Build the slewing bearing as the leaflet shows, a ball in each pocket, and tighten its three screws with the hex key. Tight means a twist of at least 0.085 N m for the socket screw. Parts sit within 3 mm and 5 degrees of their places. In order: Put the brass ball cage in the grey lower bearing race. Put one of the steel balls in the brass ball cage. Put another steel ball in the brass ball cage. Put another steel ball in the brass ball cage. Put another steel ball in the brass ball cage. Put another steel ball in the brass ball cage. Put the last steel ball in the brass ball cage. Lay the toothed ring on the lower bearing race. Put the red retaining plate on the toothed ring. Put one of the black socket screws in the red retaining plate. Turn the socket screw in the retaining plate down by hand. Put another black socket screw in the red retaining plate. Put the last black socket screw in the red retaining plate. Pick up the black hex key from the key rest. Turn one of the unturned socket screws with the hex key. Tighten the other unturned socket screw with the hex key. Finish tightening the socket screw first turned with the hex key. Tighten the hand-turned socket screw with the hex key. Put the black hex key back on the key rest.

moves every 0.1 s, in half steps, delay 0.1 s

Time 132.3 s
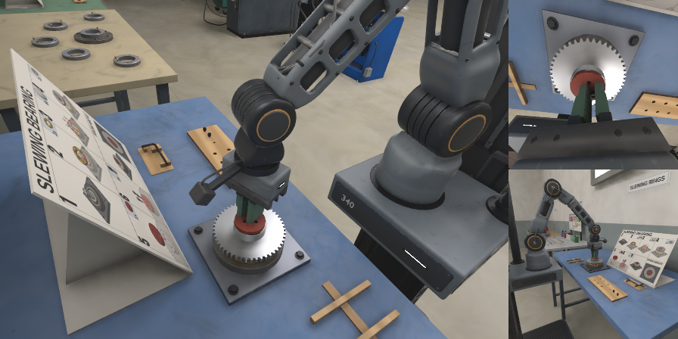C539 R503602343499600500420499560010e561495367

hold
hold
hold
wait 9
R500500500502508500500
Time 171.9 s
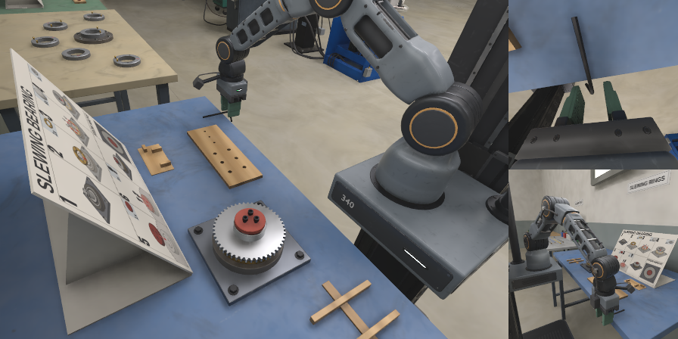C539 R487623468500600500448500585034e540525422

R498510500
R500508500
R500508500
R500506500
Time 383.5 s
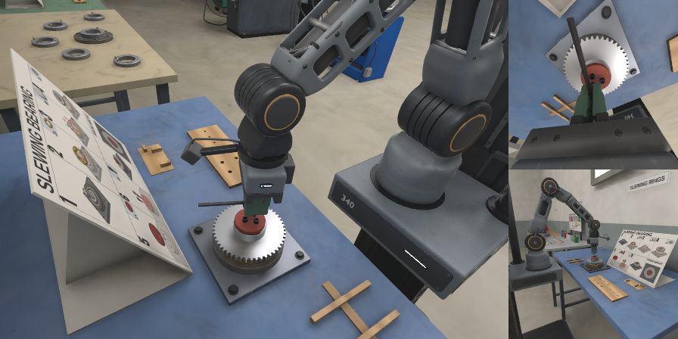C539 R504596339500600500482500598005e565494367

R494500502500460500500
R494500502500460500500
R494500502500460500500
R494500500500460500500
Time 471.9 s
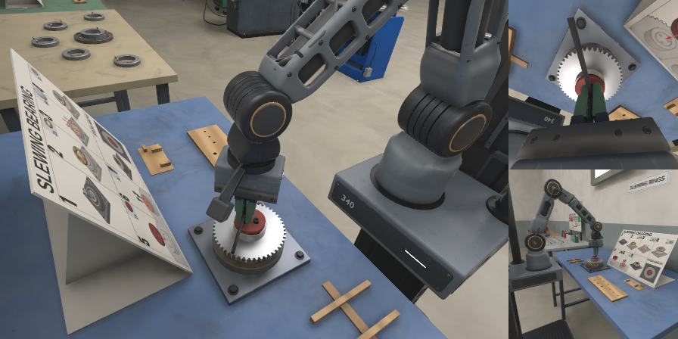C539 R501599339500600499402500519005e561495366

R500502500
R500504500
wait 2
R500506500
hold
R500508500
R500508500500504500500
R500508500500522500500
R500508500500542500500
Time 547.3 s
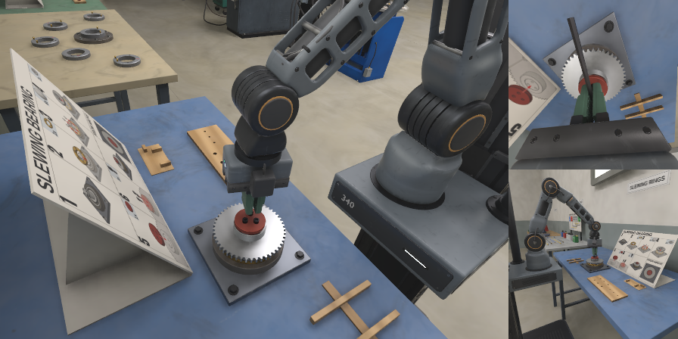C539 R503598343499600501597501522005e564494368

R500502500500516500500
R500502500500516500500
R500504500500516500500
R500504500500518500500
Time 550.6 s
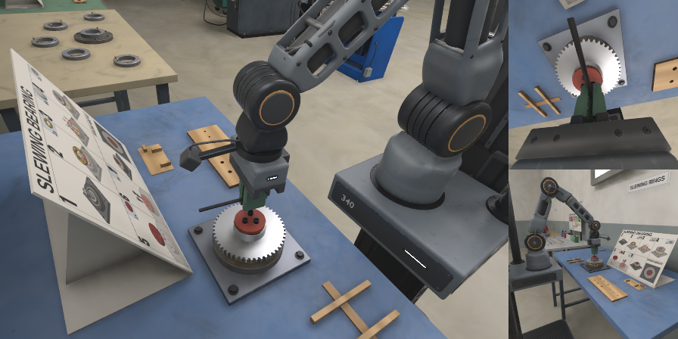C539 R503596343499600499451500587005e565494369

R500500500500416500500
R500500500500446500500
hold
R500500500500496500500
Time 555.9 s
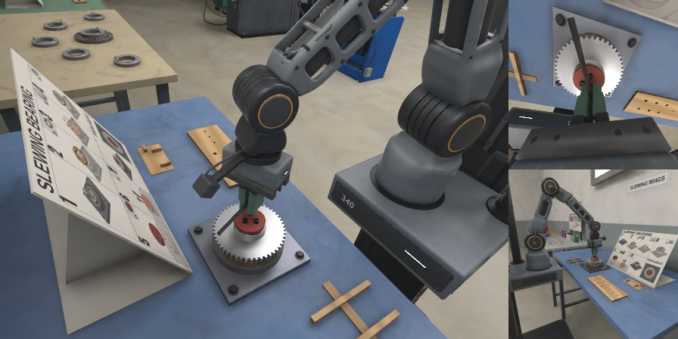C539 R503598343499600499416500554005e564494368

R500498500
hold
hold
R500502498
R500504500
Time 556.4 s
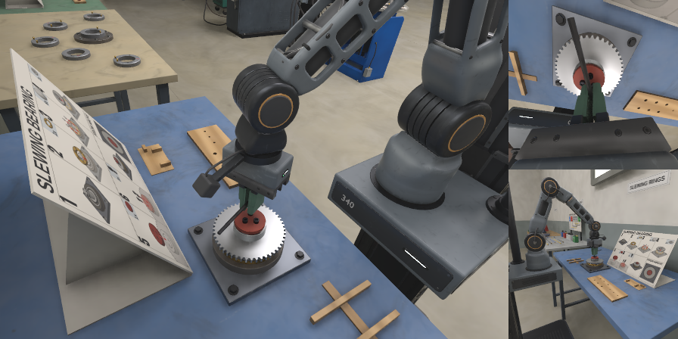C539 R503597343499600499416500554005e564494368

R500504500
R500504500
R502504502500504500500
R500504500500512500500
R500504500500518498500
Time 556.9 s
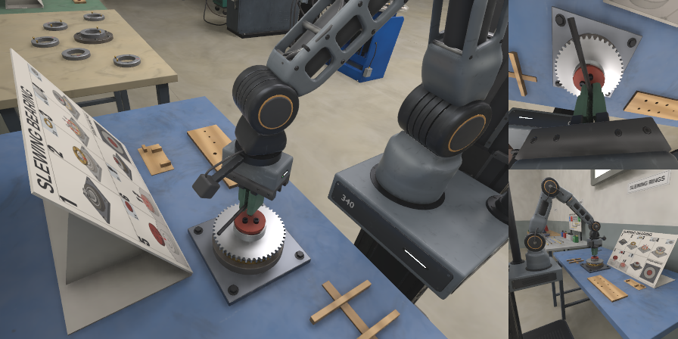C539 R503598343499600499416499554005e564494368

R500506500500518498500
R500504500500518500500
R500504500500520500500
R500504500500520500500
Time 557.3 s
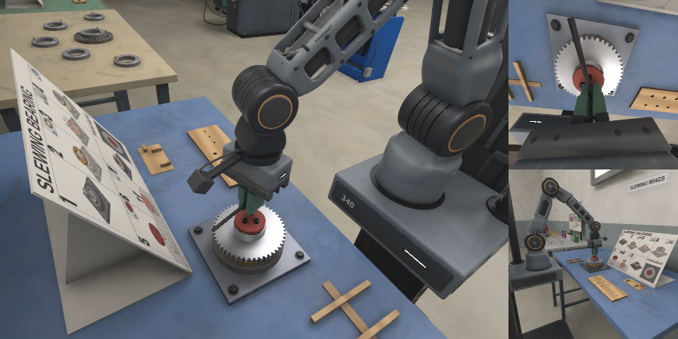C539 R503598343499600499424500565005e564494368

R500504500500520500500
R500504500500520500500
R500504500500520500500
R500504500500520500500
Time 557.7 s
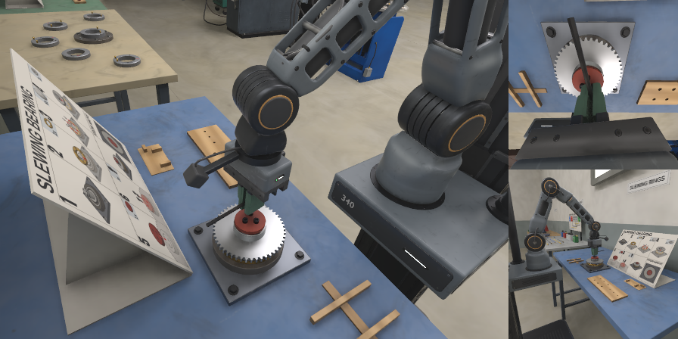C539 R503598343499600499434500575005e564494368

R500504500500520500500
R500504500500516500500
hold
R500502500
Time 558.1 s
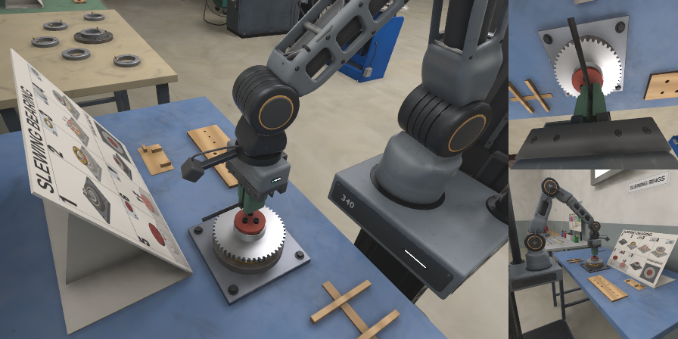C539 R503598343499600500444500583005e564494368

hold
R500500500
R502498500
hold
hold
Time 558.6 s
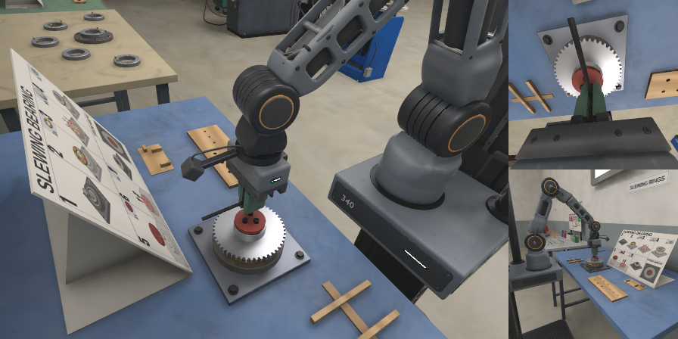C539 R503598343499600500445500583005e564494368

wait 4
R502502500
R502504500
hold
R500506500
R500506500500496498500
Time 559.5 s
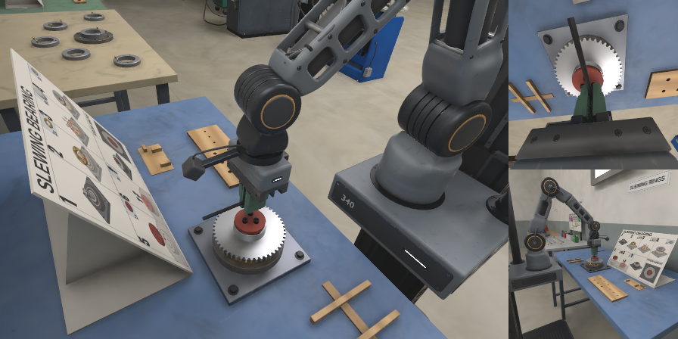C539 R503598343498600499445499583005e565494368

R500504500500488498500
R500504500500482500500
R500504500500480500500
R500504500500480500500
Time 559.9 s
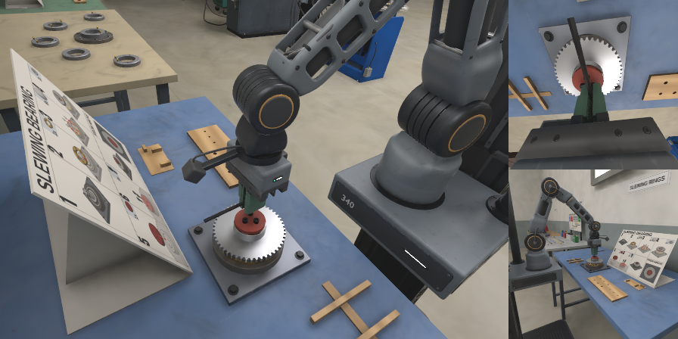C539 R503598343499600499439500579005e564494368

R500506500500480500500
R500504500500480500500
R500504500500480500500
R500504500500482500500
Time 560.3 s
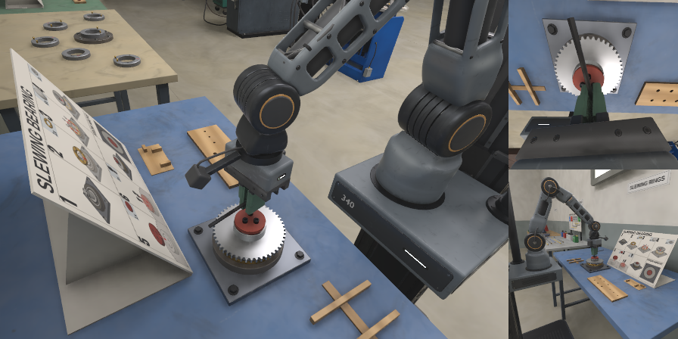C539 R503598343499600499428500570005e564494368

R500504500500482500500
R500506500500480500500
R500504498500480500500
R502502500500484500500
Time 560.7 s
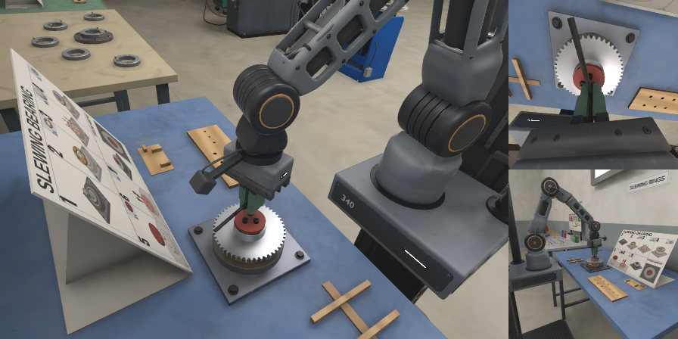C539 R503598343499600499420500559005e564494368

R502498500
hold
R500498500
R498498500
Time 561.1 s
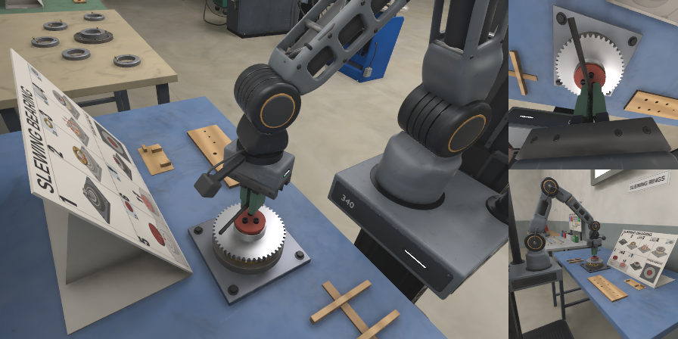C539 R504597343499600499416500554005e565494368

R498498498
R498500498
R498500498
hold
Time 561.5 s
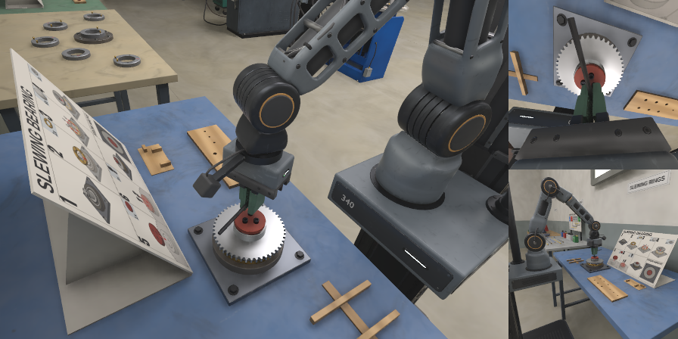C539 R503597343499600499416500554005e565494368

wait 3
R500502500
R500504500
R500504500
R500504500
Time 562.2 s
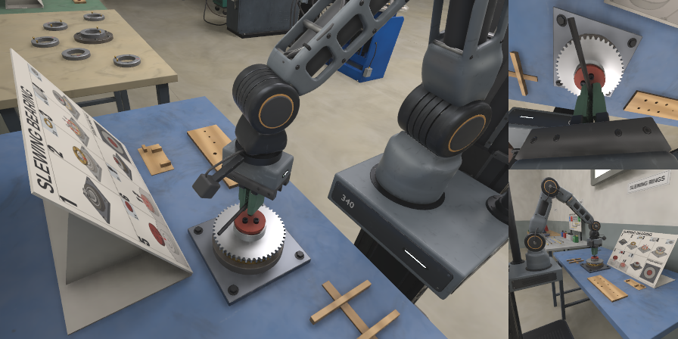C539 R503597343499600499416500554005e564494368

R498504500500504500500
R500506500500512500500
R500504500500518500500
R500504500500518500500
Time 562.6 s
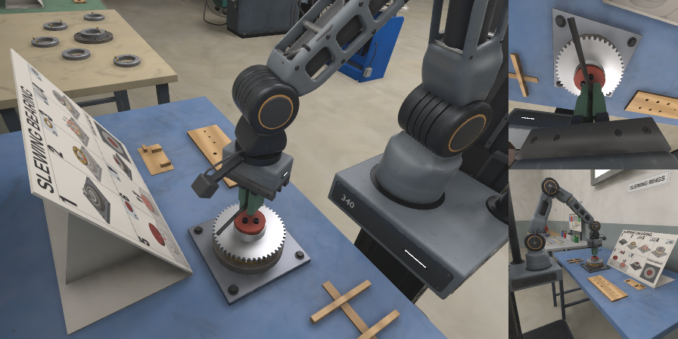C539 R503598343499600499418500557005e564494368

R500504500500518500500
R500504500500520500500
R500504500500520500500
R500506500500520500500
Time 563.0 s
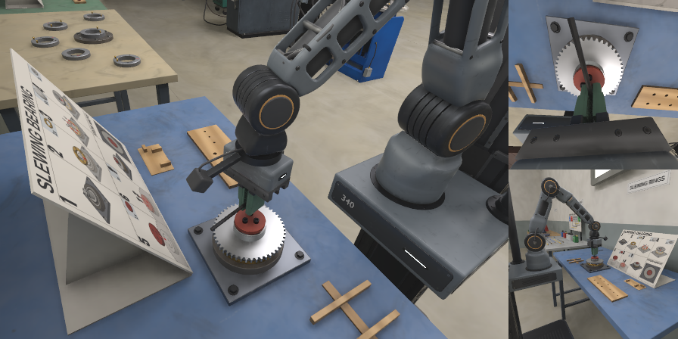C539 R503598343499600499426499567005e564494368

R500504500500520500500
R500504500500520498500
R500504500500520498500
R500504500500520500500
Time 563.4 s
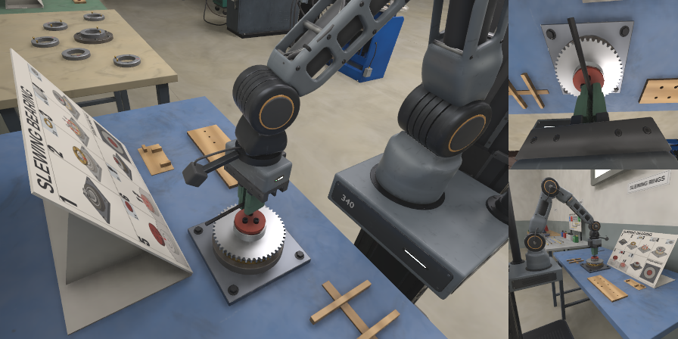C539 R503598343499600500436500577005e564494368

R500502500500516500500
R500498500
hold
R500496500
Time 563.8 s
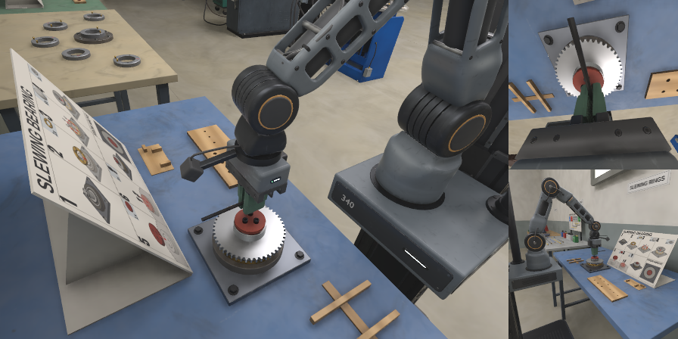C539 R503597343499600500445500583005e564494368

hold
hold
R500500502
hold
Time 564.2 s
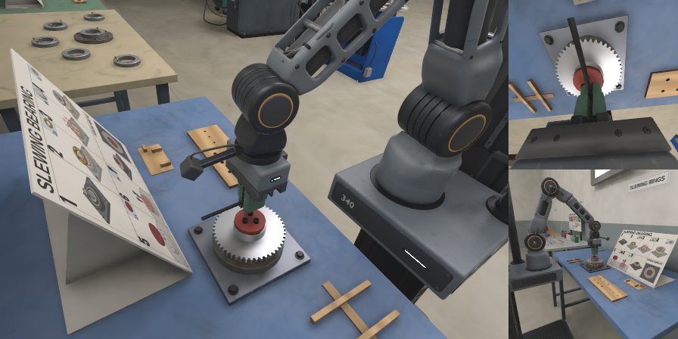C539 R503597343499600500445500583005e564494368

hold
R498500500
hold
hold
hold
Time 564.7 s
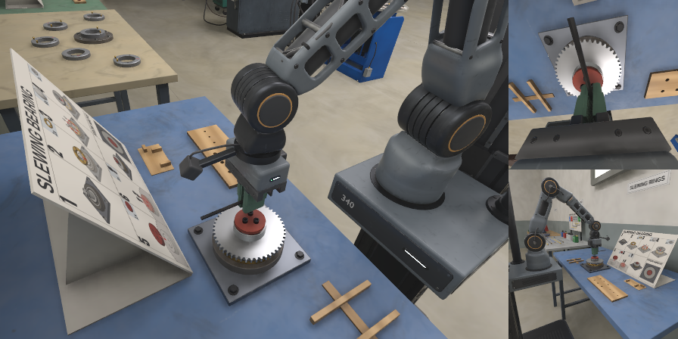C539 R503597343499600500445500583005e564494368

R500502500
R500506500
hold
R500506500500496500500
R500506500500488500500
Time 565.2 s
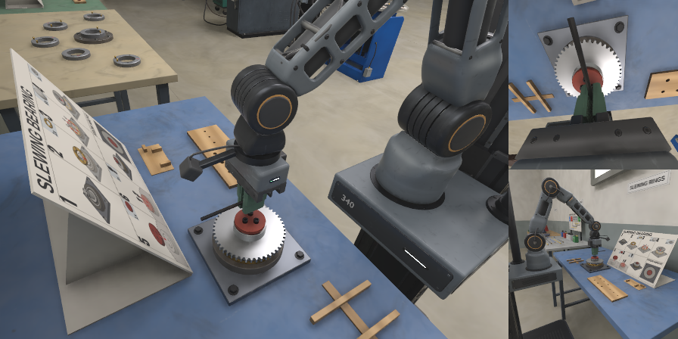C539 R503598343499600500445500583005e564494368

R500504500500482500500
R500504500500480500500
R500504500500480500500
R500504500500480500500
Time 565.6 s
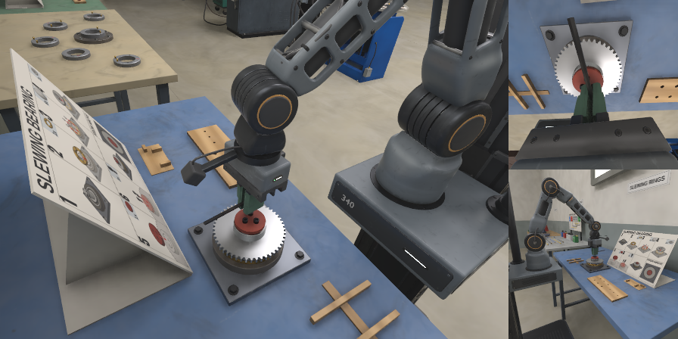C539 R503598343499600499435500576005e564494368

R500504500500480500500
R500504500500482500500
R500504500500482500500
R500504500500480500500
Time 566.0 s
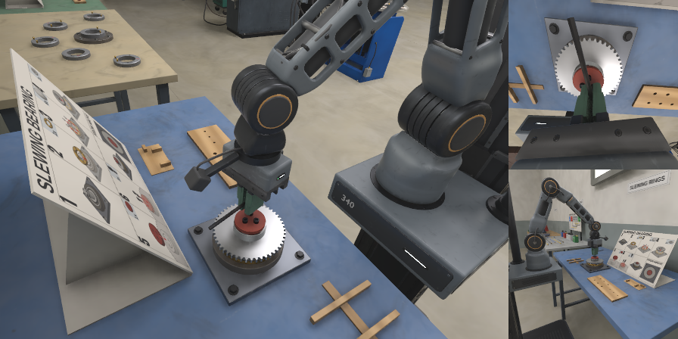C539 R503598343499600499425500566005e564494368

R500506500500480500500
R500504500500480500500
R500500500500508500500
hold
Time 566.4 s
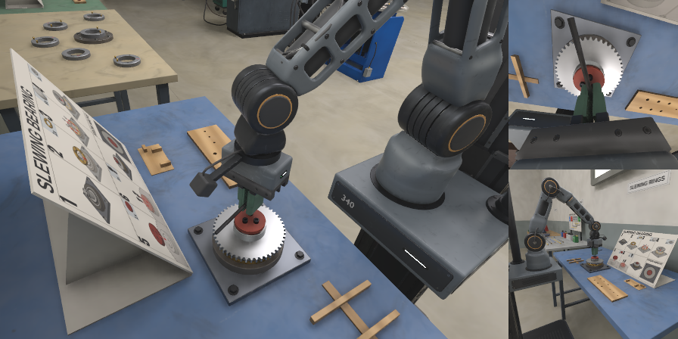C539 R503598343499600499417500556005e564494368

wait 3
R500498500
hold
R500496500
R500494500
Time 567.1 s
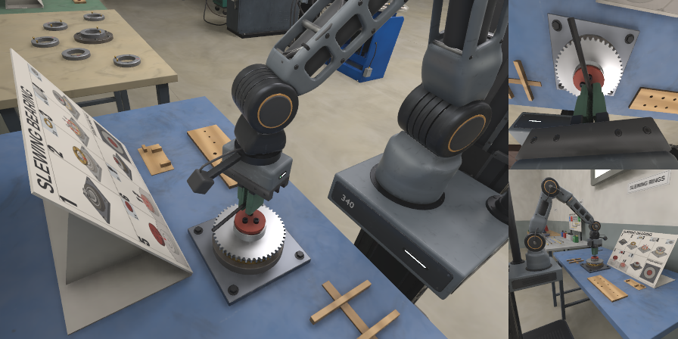C539 R503597343499600499422500562005e564494368

hold
hold
hold
hold
hold
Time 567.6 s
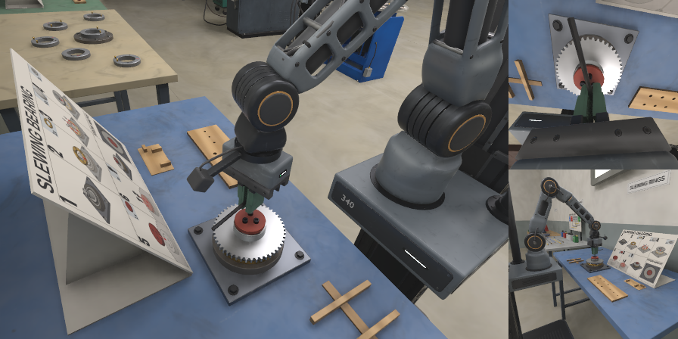C539 R503597343499600499422500562005e565494368

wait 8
R500500502
hold
hold
hold
hold
hold
hold
hold
R502500500
hold
hold
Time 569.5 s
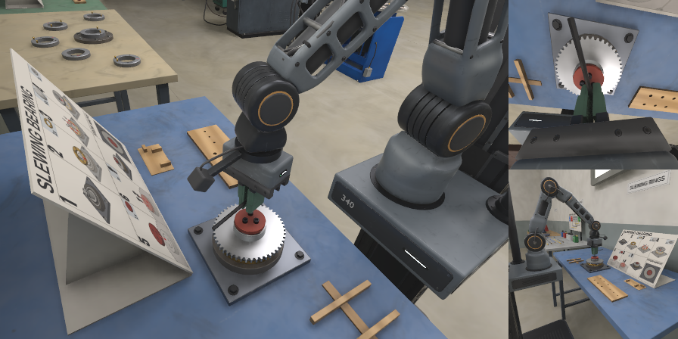C539 R503597343499600499422500562005e565494368

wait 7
R500502500
R500504500
R500506500
hold
R500504500
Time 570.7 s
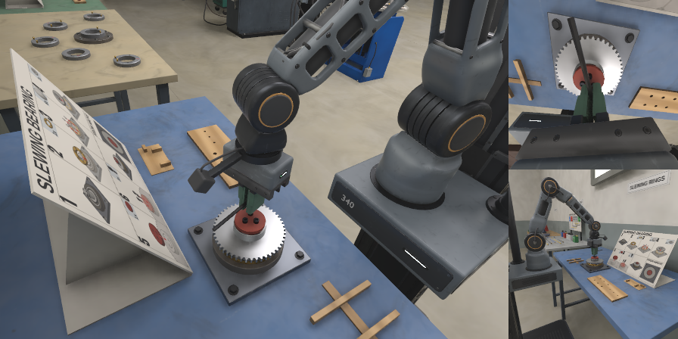C539 R503597343499600499422500562005e564494368

R500504500
R500506500
hold
hold
hold
hold
R500504500
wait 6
R500502500
R500500500
hold
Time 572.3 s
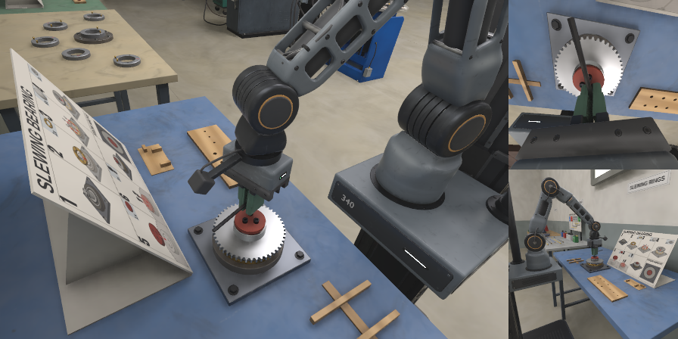C539 R503598343499600499422500562005e564494368

R500500500500502500500
R500500500500508500500
R500502500500512500500
R500502500500512500500
R500502500500512500500
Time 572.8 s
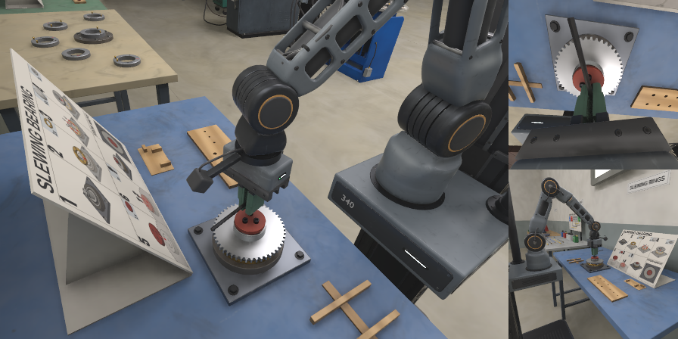C539 R503598343499600499425500566005e564494368

R500502500500512500500
R500500500500512500500
R500500500500512500500
R500500500500512500500
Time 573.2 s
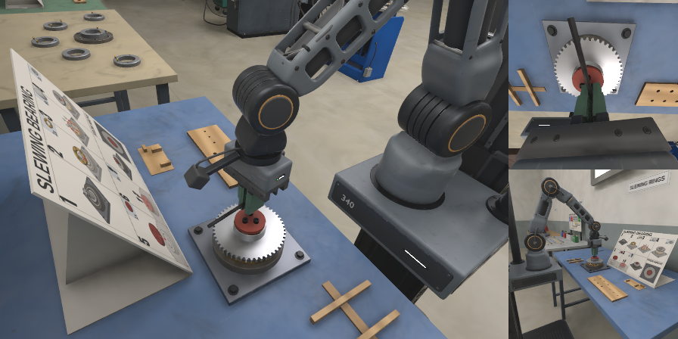C539 R503598343499600499431500572005e564494368

R500502500500512500500
R500502500500512500500
R500502500500512500500
R500500500500512500500
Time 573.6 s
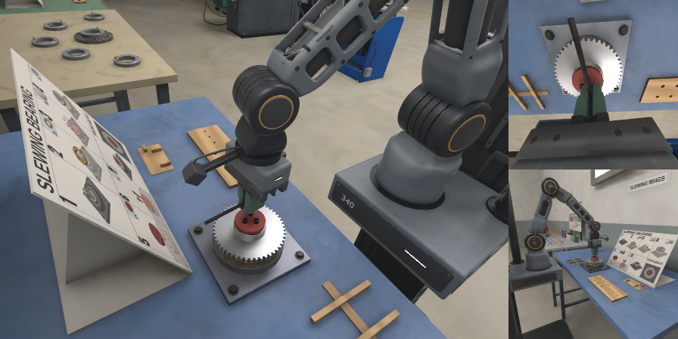C539 R503598343499600499437500578005e564494368

R500500500500512500500
R500502500500512500500
R500500500500512500500
R500500500500512500500
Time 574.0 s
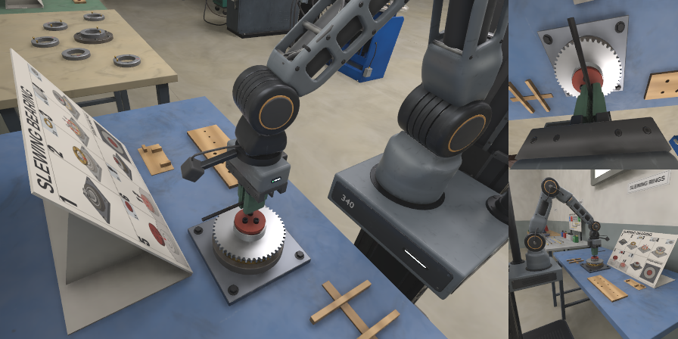C539 R503598343499600500444500583005e564494368

R500502500500512500500
R500502500500512500500
R500500500500512500500
R500500500500512500500
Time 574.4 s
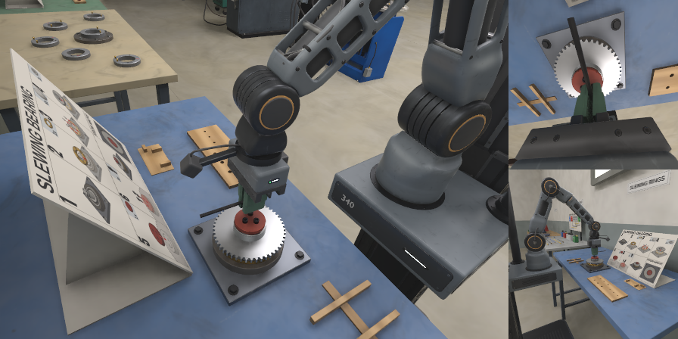C539 R503598343498600500452499588005e564494368

R500500500500512500500
R500502500500512500500
R500502500500510500500
R500502500500510500500
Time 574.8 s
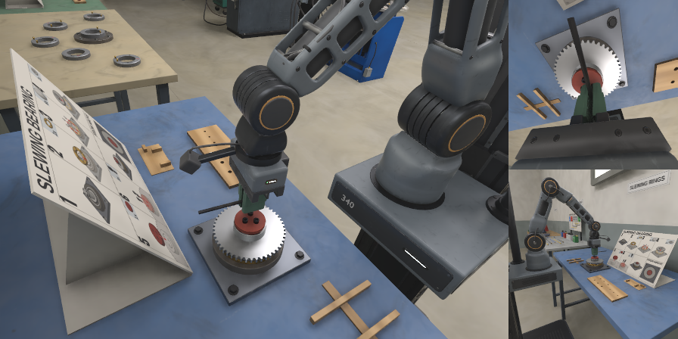C539 R503598343498600500460499592005e564494368

R500502500500512500500
R500500500500512500500
R500500500500512500500
R500500500500512500500
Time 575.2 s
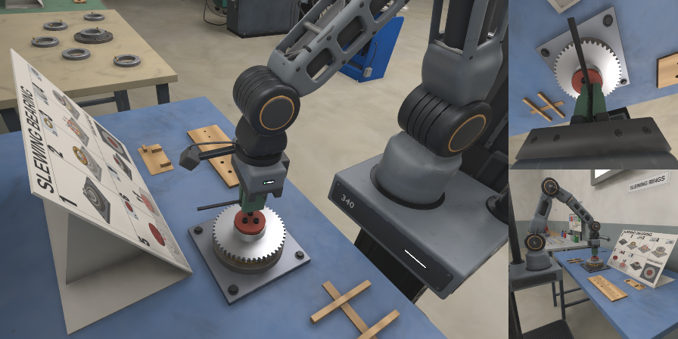C539 R503598343498600500468499595005e564494368

R500502500500512500500
R500502500500512500500
R500502500500512500500
R500500500498512500500
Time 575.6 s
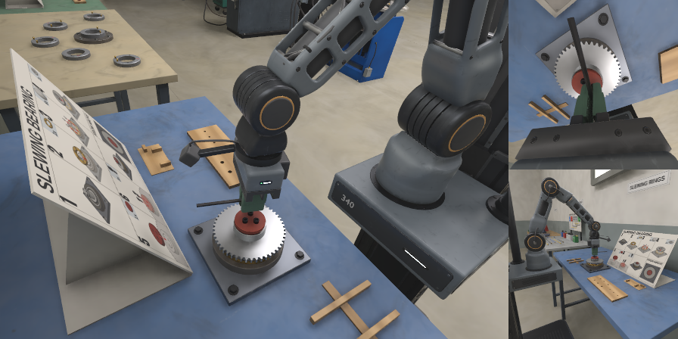C539 R503598343498600500476499597005e564494368

R500500500498512500500
R500500500500512500500
R500502500500512500500
R500502500500512500500
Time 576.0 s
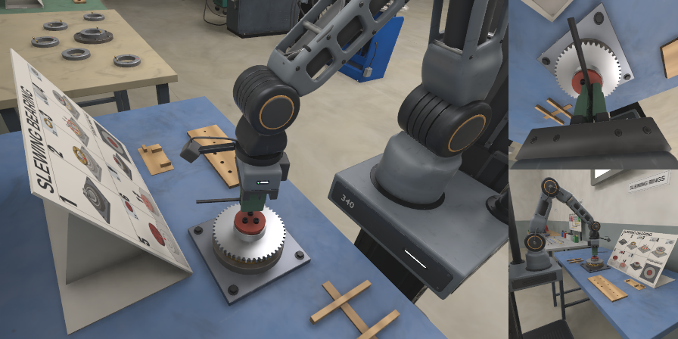C539 R503598343498600500485500599005e564494368

R500502500500512500500
R500502500500512498500
R500500500500512498500
R500500500500512500500
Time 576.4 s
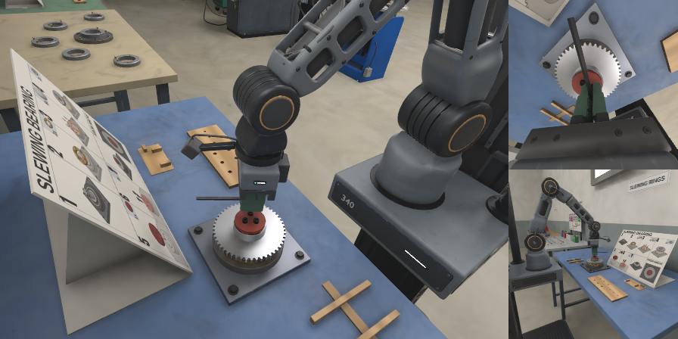C539 R503598343499600500493500600005e564494368

R500500500500512500500
R500502500500512500500
R500502500500512500500
R500502500500512500500
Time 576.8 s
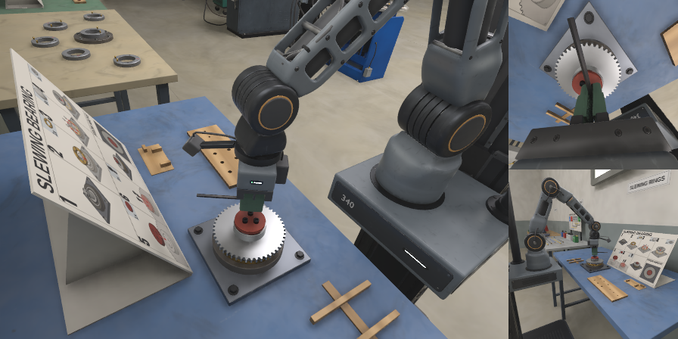C539 R503598343499600500502500600005e564494368

R500500500500512500500
R500500500500512500500
R500500500500510500500
R500502500500510500500
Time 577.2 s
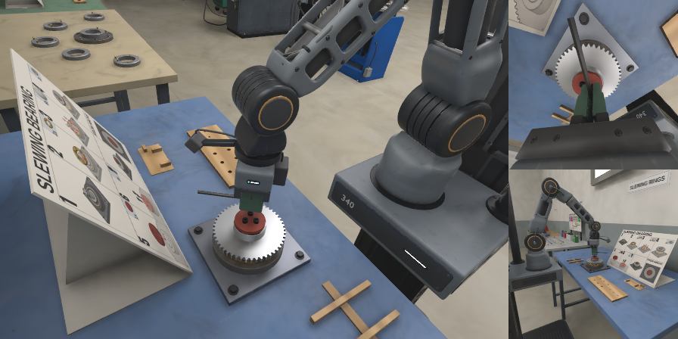C539 R503598343499600500511500599005e564494368

R500502500500512500500
R500502500500512500500
R500500500500512500500
R500500500500512500500
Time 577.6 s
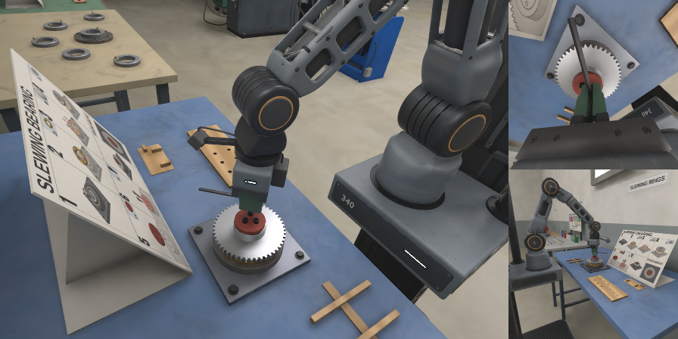C539 R503598343499600500519500598005e564494368

R500500500500512500500
R500500500500512500500
R500500500500512500500
R500500500500496500500
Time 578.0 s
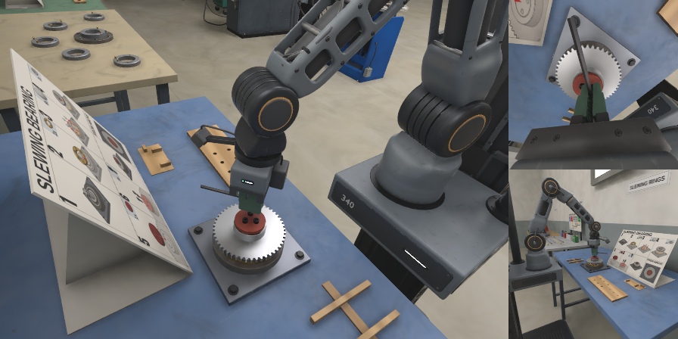C539 R503598343499600500528500596005e564494368

hold
hold
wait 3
R500502500
R500504500
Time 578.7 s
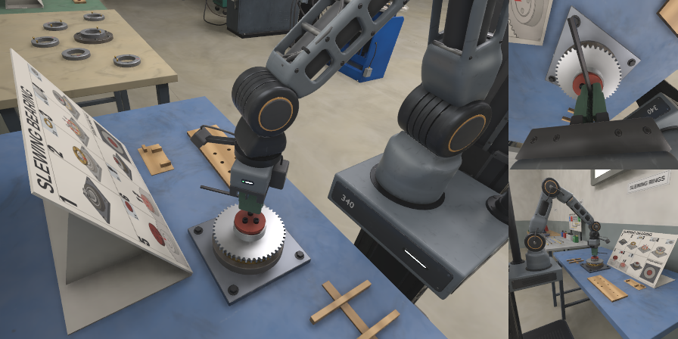C539 R503598343499600500526500597005e564494368

R500506500
R500506500
hold
hold
R500504500
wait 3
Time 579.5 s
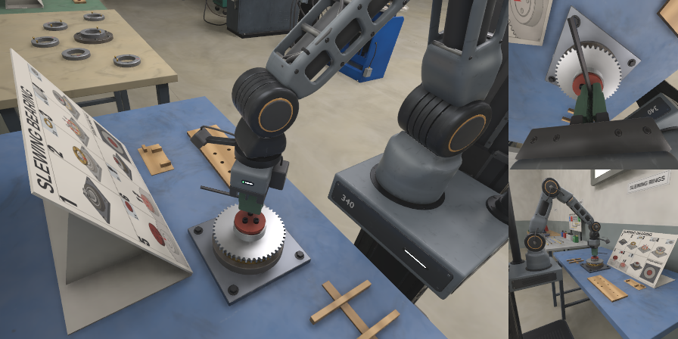C539 R503598343499600500526500597005e564494368

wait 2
R500506500
R500508500
hold
R500508500500506500500
R500508500500520500500
R502508500500532500500
R502508500500536500500
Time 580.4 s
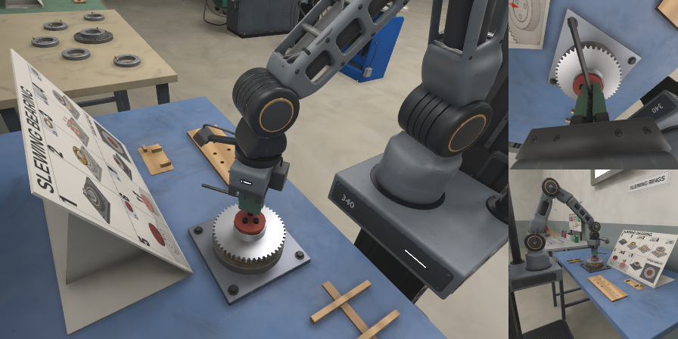C539 R503598343498600500535500594005e564494368

R502506500500536498500
R502508500500534498500
R500508500500536498500
R500508500500536500500
